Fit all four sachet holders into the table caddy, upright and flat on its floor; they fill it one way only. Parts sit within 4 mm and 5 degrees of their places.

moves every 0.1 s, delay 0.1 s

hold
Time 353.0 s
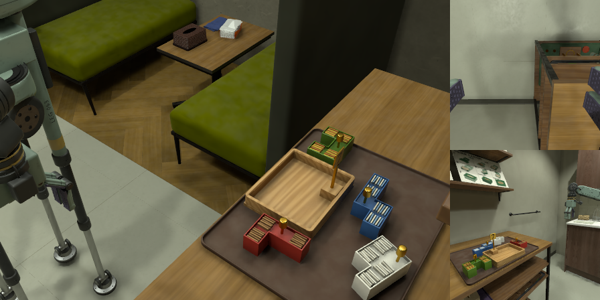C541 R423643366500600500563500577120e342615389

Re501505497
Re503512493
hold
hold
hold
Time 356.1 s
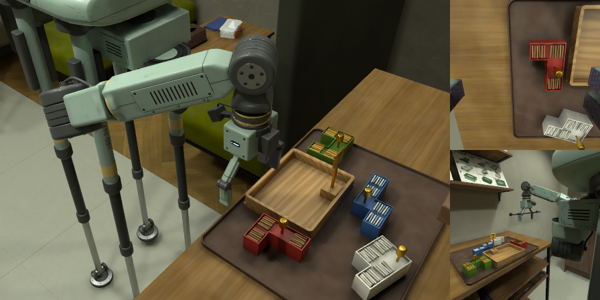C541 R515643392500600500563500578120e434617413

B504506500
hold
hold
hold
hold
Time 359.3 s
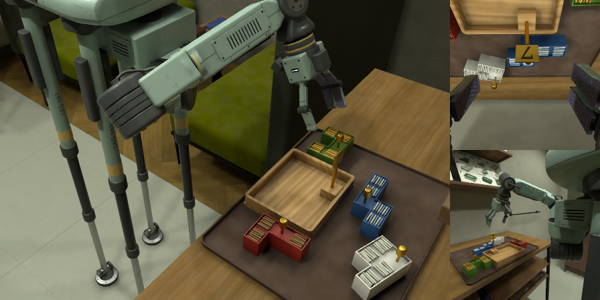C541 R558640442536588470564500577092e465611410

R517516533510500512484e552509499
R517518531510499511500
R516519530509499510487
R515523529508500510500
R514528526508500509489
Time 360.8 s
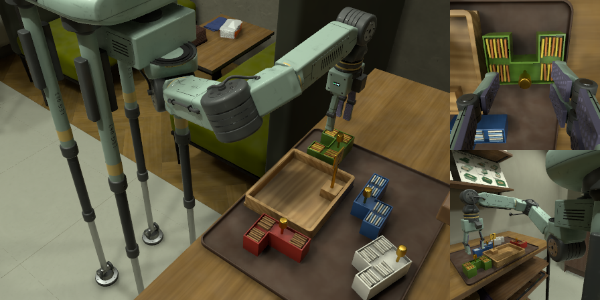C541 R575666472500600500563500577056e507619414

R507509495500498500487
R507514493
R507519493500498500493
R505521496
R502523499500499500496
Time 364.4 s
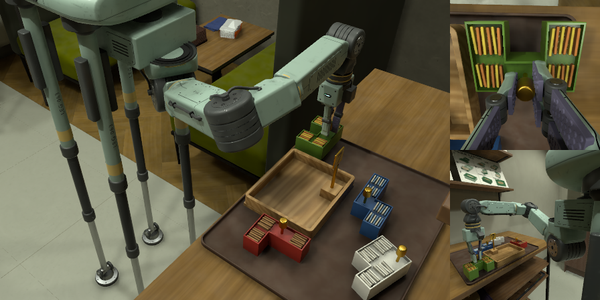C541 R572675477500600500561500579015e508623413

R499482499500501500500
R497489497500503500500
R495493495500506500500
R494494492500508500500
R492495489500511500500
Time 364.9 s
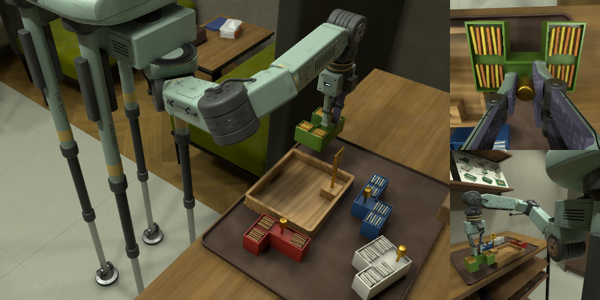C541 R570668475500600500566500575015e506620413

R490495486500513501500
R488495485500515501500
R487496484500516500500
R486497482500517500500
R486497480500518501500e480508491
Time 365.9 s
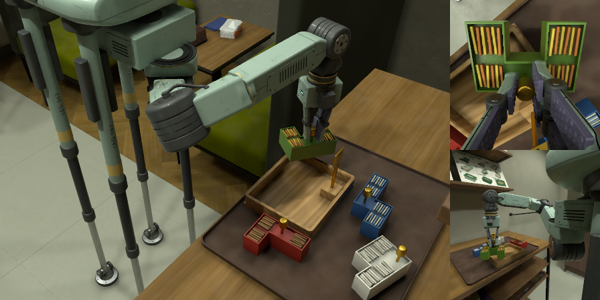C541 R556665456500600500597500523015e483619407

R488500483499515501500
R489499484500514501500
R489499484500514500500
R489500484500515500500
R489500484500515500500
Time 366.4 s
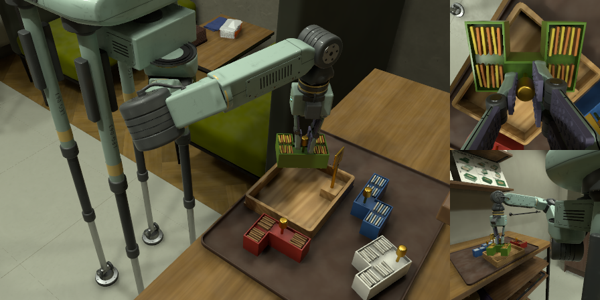C541 R550665447500600500600500495015e471618407

R489499483500515500500
R489499482500515500500
R489499482500514500500
R490499481500514500500
R489500481499514500500
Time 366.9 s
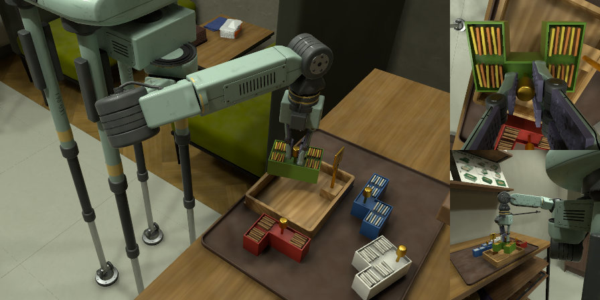C541 R544665437500600500594500467015e460617408

R489501481499514501500
R488501481500513501500
R487501481500512500500
R488503482500510500500
R489504484500508500500
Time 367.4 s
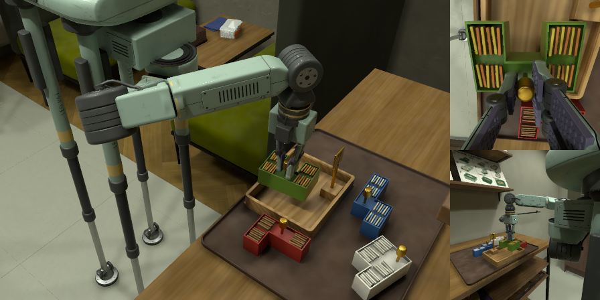C541 R537666427500600500583500445015e451617410

R491504486500506500500
R493504489500505500500
R496502494
hold
hold
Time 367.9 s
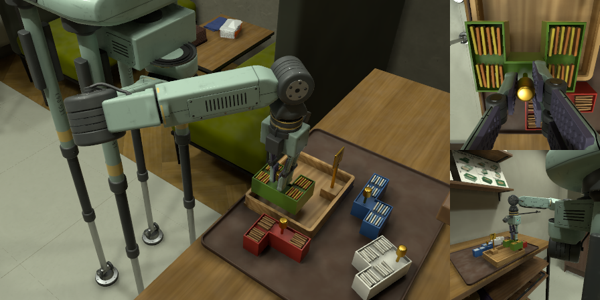C541 R534668421500600500578500438015e445619410

R500503500
R499507500
R499509500
R498511500
R499512500
R500511500
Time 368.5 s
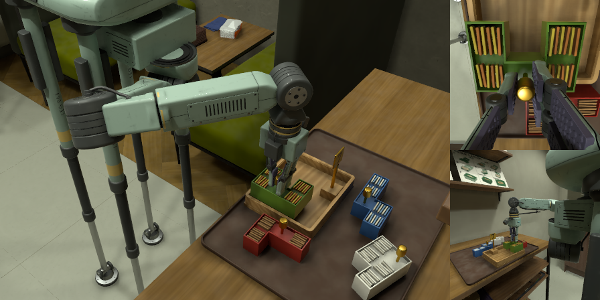C541 R533672421499600500578501438015e444621410

R500509500
R500506500
hold
R500500500
hold
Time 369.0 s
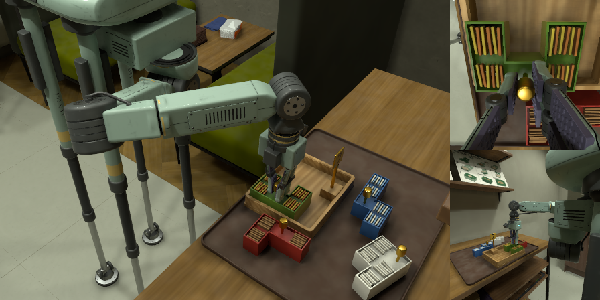C541 R533676421500600500578500438015e444623409

hold
R500500500
R499501501
R499502501
hold
R500501500
R500501500500500500500
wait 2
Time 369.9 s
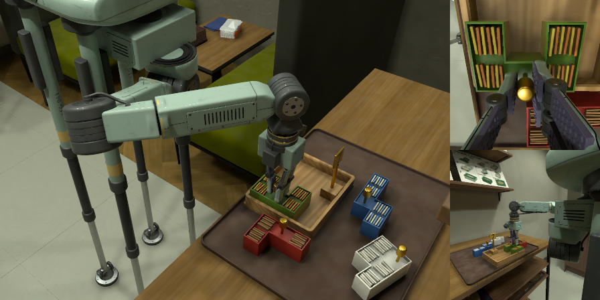C541 R533677421500600500578500438015e444623409

R500501500500500500520
hold
hold
hold
hold
hold
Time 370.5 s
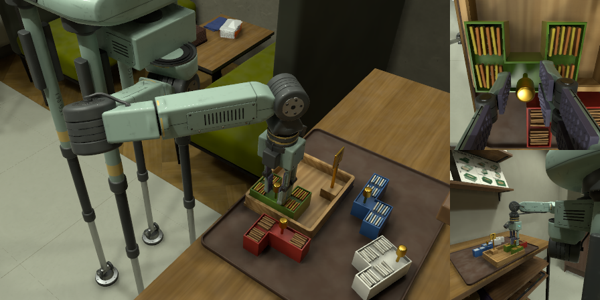C541 R533677421500600500578500438035e444623409

hold
hold
R500490501
R500479501
R501476500
R503479498
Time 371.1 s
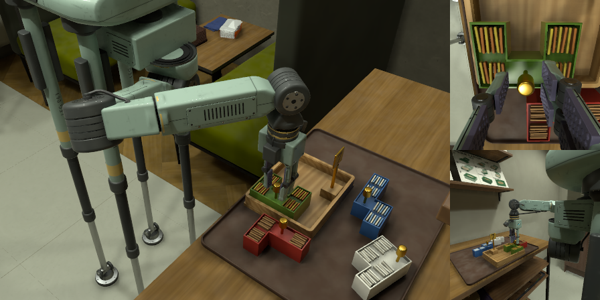C541 R533673422500600500578500438035e444621410

R511486493
R520492487
R529495482
R536495479
R539497479
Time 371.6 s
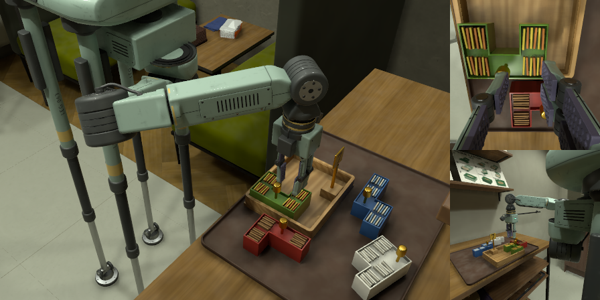C541 R541665416500600500578500438035e452618409

R540499481
R536500486499499500500
R534500492
R534502501499499499500
R536504508
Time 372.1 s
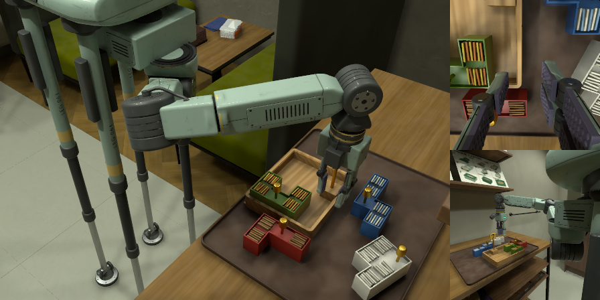C541 R561665408499600501579501438035e473618406

R535506515
R532507519
R525507520
R520508519
R514508515
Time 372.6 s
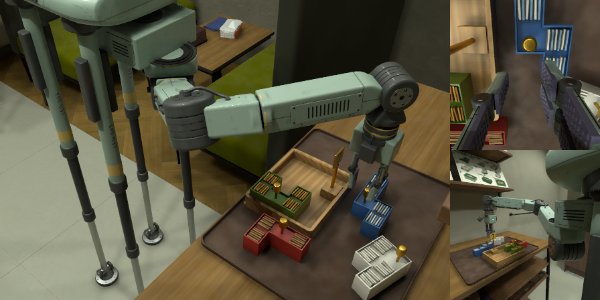C541 R579668416499600500579501439035e490619408

R510506511
R505503506
hold
hold
R500500500
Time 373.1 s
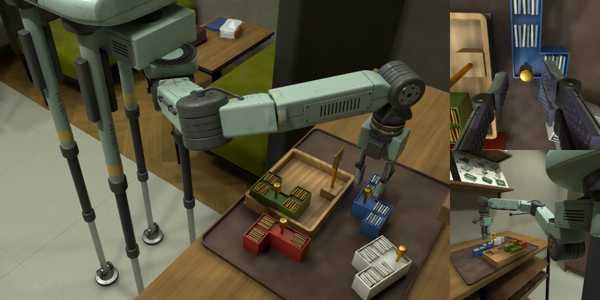C541 R584670421500600500579500439035e495620409

R500501500
R501505500
R501510500
R501516500
R501519499
R500516498
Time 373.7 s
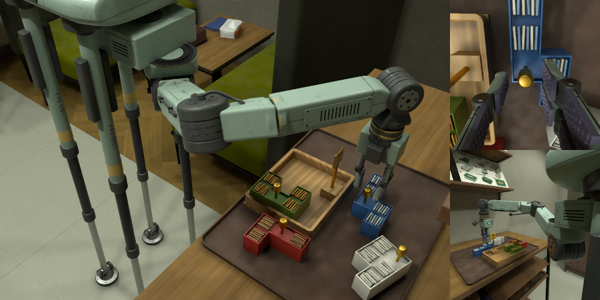C541 R584674421500600500579500439035e495622408

R500511499
hold
R500501500
hold
hold
R500500500
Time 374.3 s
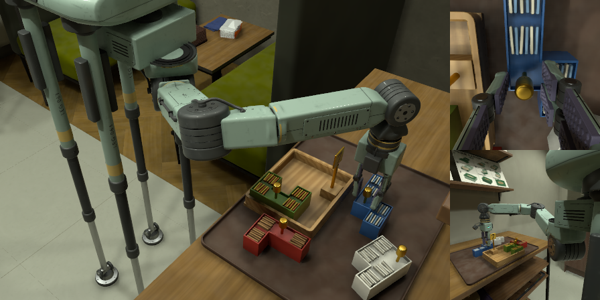C541 R584680420500600500579500439035e495625408

R500500500500500500464
hold
hold
hold
hold
hold
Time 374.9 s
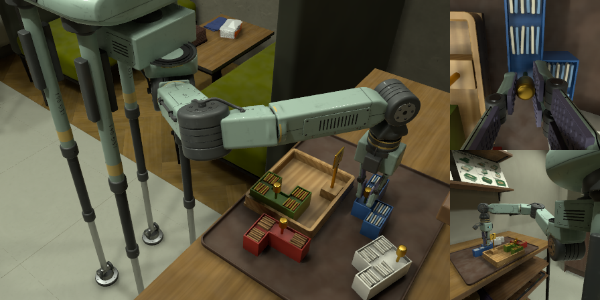C541 R584680420500600500579500439016e495624408

hold
hold
hold
hold
R500489500
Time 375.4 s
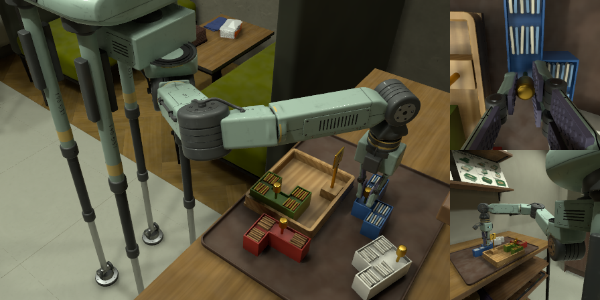C541 R584680420500600500579500439015e495624408

R500479501
R502474502
R504474505
R511478517
R518484530
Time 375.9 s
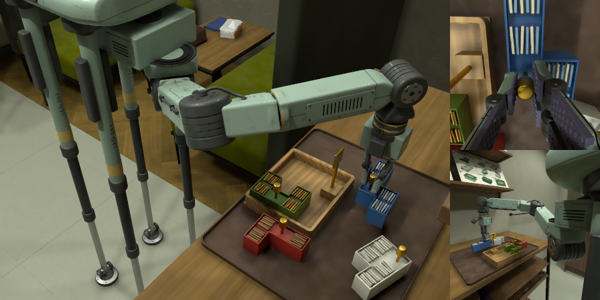C541 R585668422500600500579500439015e496620410

R521490537
R519494539
R509497537e517503506
R499498536
R488499535e500501499
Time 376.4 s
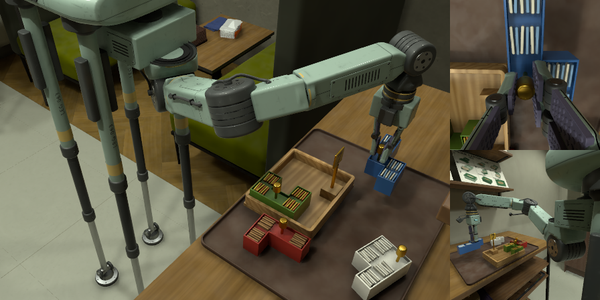C541 R593665442500600499579500439015e508618416

R479498536501501500500
R473498532
R469498528
R466499525e487508491
R466499521
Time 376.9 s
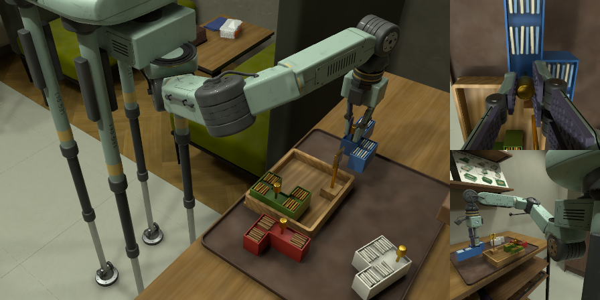C541 R580664459500600500579500438015e504616414

R467500515e485505492
R468499509
R468499499
R466499489500501500500
R464499480
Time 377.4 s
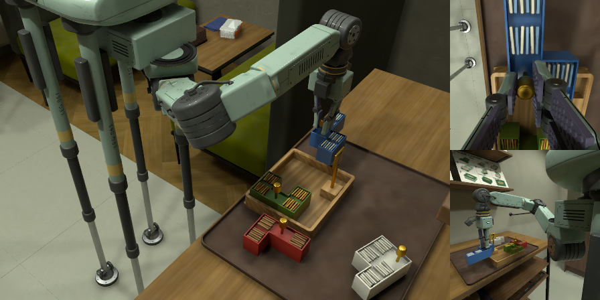C541 R562664464500600500578500438015e494619410

R465498476
R467499473e456504493
R471500473
R475500473
R479500475
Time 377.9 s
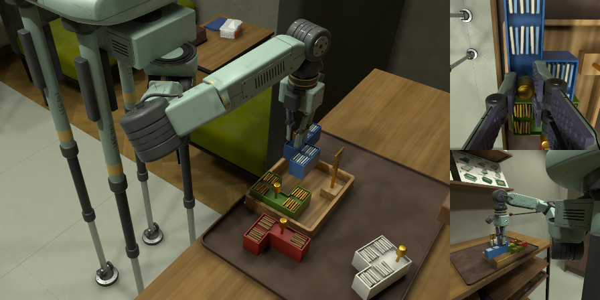C541 R545664451501600500578499437015e471622405

R484500480
R488500486
R494500492
hold
hold
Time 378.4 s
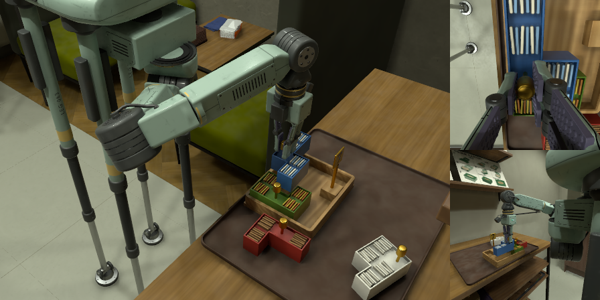C541 R538664443500600500578500437015e460627404

hold
R499500501
R498501501500501500500
R498501501
R498501501500501500500
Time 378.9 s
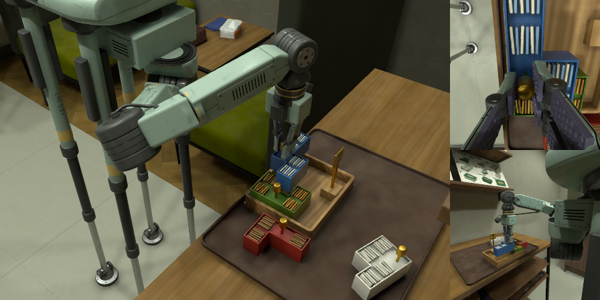C541 R538665443500600500578500437015e460627404

hold
R500500501
hold
hold
R500500499
R500502499
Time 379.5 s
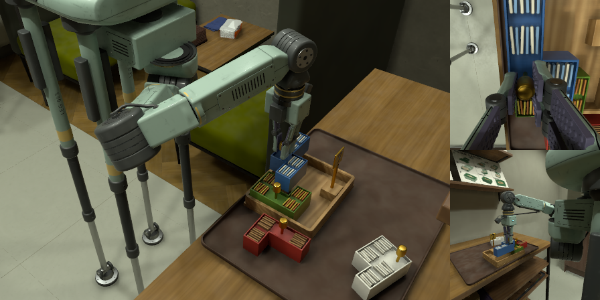C541 R537665444500600500577500436015e460627404

R500503500
R500504500
R500504500
R500504501
R500502501
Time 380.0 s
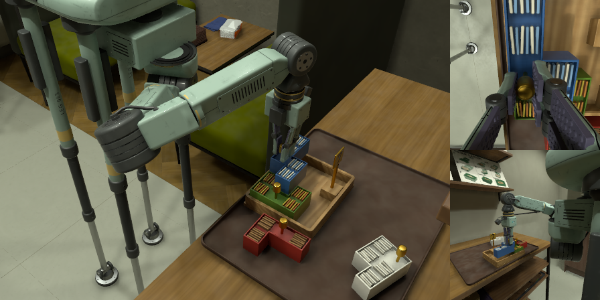C541 R537667443500600500577500436015e459628404

R500501500
hold
hold
hold
R500502500
R500504500
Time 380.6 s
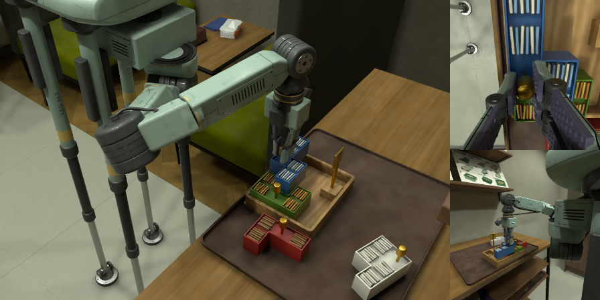C541 R537668443500600500577500436015e459628404

R500505500
R500506499
R500507499
R500508500
R500508500
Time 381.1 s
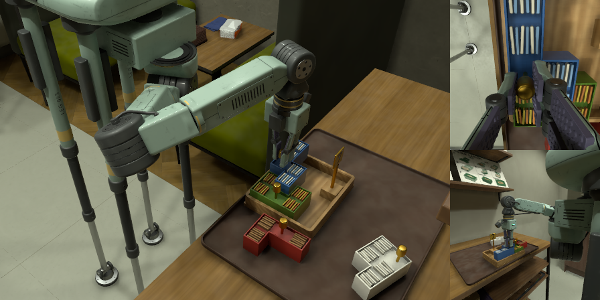C541 R538671443500600500577500436015e459630403

R500508500
R500508500
R499507500
R499504500
R500503501
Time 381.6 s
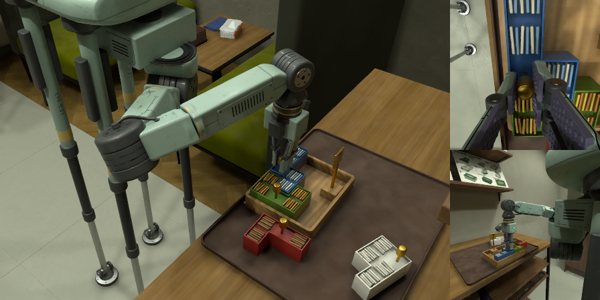C541 R537676443500600500577500436015e459632403

hold
hold
hold
R500501500500500500520
hold
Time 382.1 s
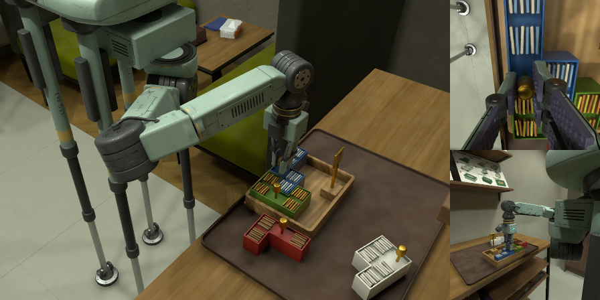C541 R537677443500600500577500436016e459632402

hold
hold
hold
hold
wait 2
R500488500
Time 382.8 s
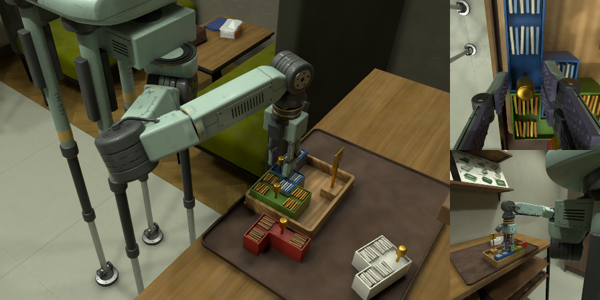C541 R537677443500600500577500436036e459633402

R500476500
R501473499
R502478496
R506485485500501500500
R510492473500503500500e496488504
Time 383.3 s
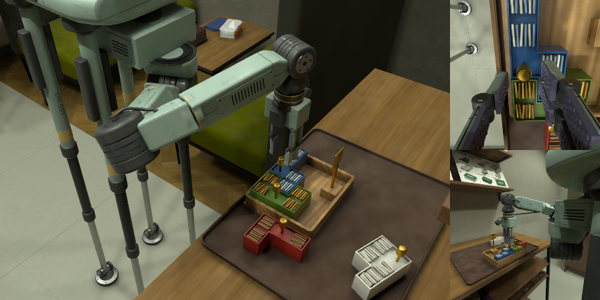C541 R538667443500600500577500436036e459628404

R515495461500504500500e494483506
R518496455500505500500
R522498455500505500500
R525500460499505500500
R528500465499505500500
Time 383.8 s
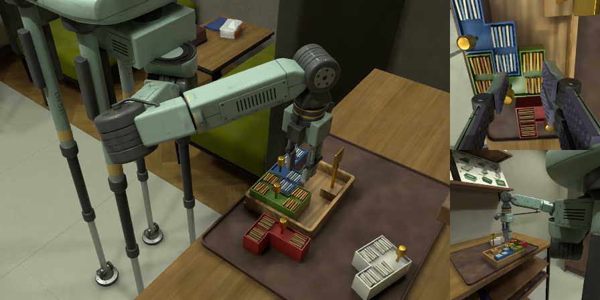C541 R546664423500600501572501431036e460624405

R529500470499504499500
R530500471499505499500
R530502472499505500500
R530502474499505500500
R531502474499505499500
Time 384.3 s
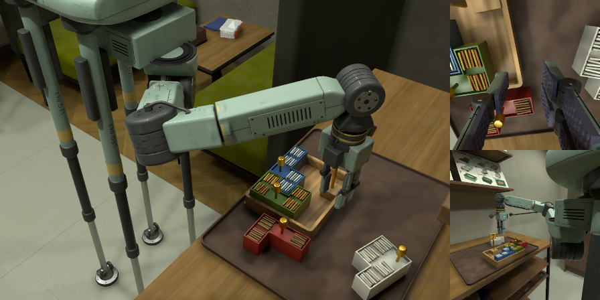C541 R562664405499600501565501424036e474624404

R532503473499505499500
R531505473499505499500
R531505474499505499500
R531506476499505499500
R529509479499504500500
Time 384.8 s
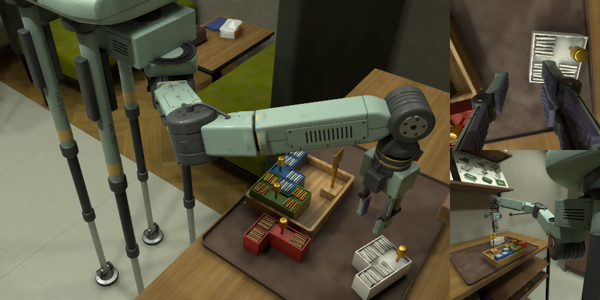C541 R578665390500600501558501418036e492626406

R526511482499503500500
R520511486499503499500
R514509491
R507506495
hold
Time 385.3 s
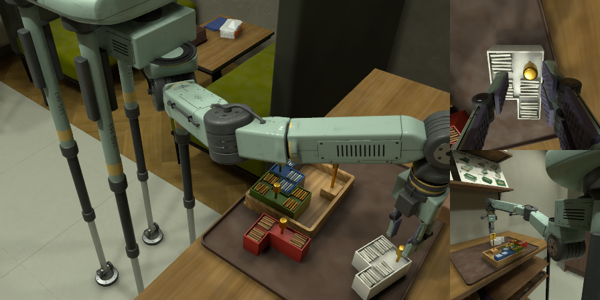C541 R590670381500600501553501415036e507629411

R500500500499500500500
hold
R501501500
R501505500
R501509500
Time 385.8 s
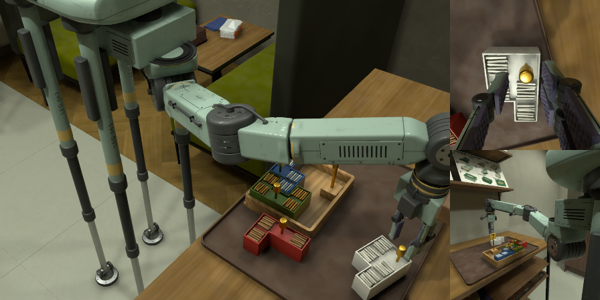C541 R591671381500600500553500415036e508629411

R500515499
R500518498
R500516499
R501510500
R500504500
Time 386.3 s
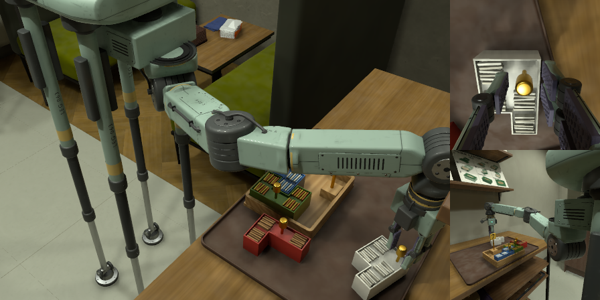C541 R591678380500600500553500415036e507633409

R500501500
hold
hold
R500500500500500500464
hold
hold
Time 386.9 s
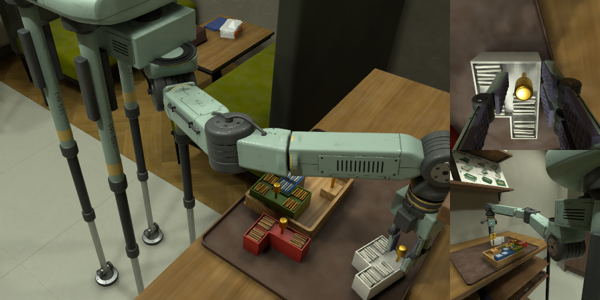C541 R591679380500600500553500415034e507633409

hold
hold
hold
hold
hold
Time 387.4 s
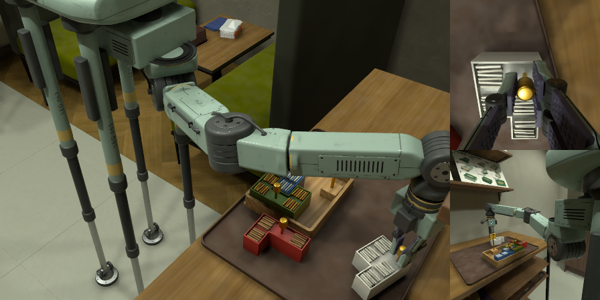C541 R591679380500600500553500415016e507633409

hold
hold
R499491501
R499483502
R499479503
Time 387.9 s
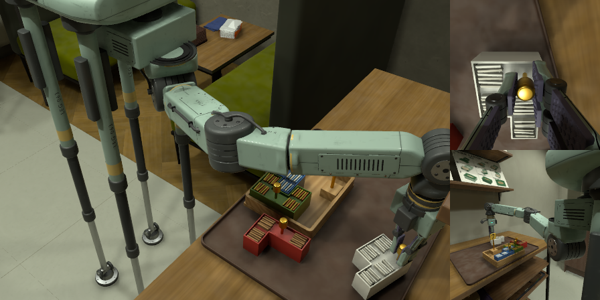C541 R591677380500600500553500415016e507633409

R500481504
R500486507500497500500
R501491510500494500500
R502493512500491500500
R504493515500489501500
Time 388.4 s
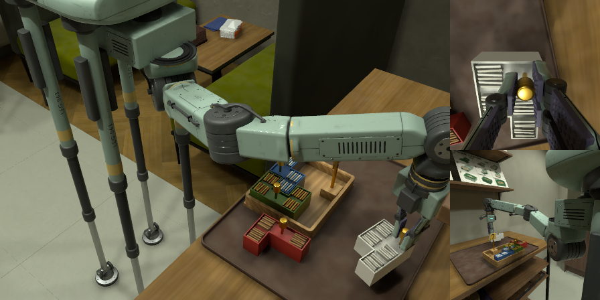C541 R591670384500600500558500419016e507628410

R505494517500486501500
R505494519500484500500
R505495519501483500500
R506496520501482500500
R507497522500482500500
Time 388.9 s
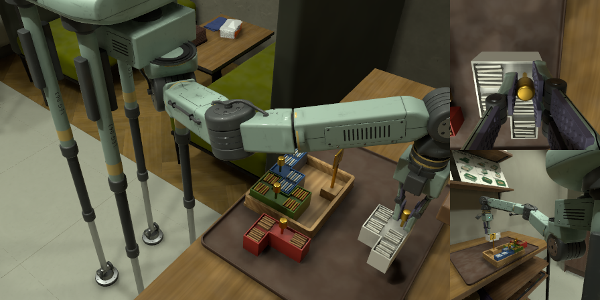C541 R594667394500600500579500439016e507627411

R506497521500482500500
R506497521500482501500
R506498521500484501500
R505499521500485500500
R503499520500486500500
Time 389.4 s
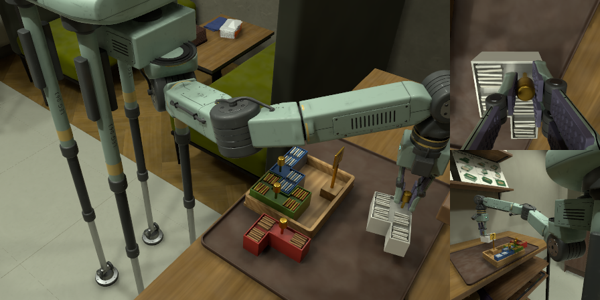C541 R597666405500600500594500467016e510627413

R504499519501486500500
R505498519501486500500
R506498521500486500500
R505498522499486500500
R505498522500486500500
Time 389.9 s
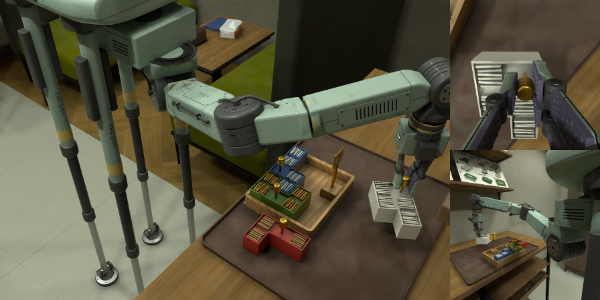C541 R600665416500600500600500494016e512627414

R505498522500486500500
R504498522500486500500
R503498521500487500500
R502499521500486500500
R501500521500486501500
